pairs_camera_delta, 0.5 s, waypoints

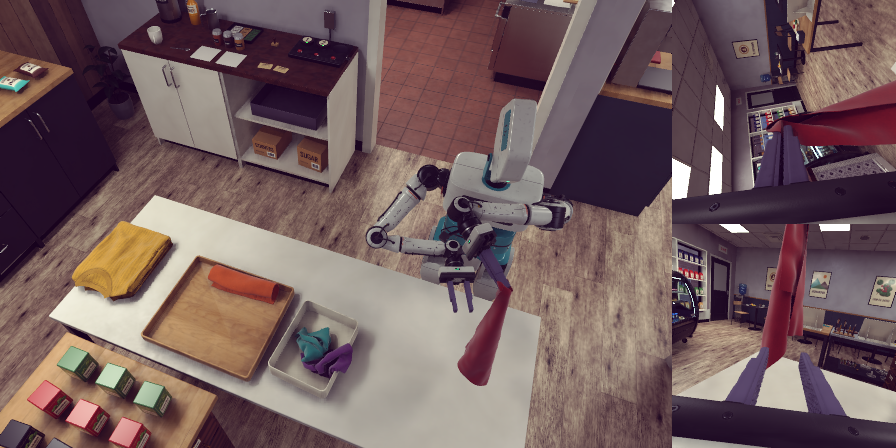R 459 305 1680, 1 79 -61, -100 1 0, 45. L 458 168 1271, 34 82 -46, -5 51 86, 2. Base. Camera 1721, -1 -64 -77

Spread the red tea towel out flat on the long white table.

R: position x=+0 y=+0 z=+0 grip=+1 | L: position x=+0 y=+0 z=+0 rotation rx=-0.1 ry=+0.0 rz=+0.0 grip=-1 | base forward=+0 left=+0 turn_left=+0.0
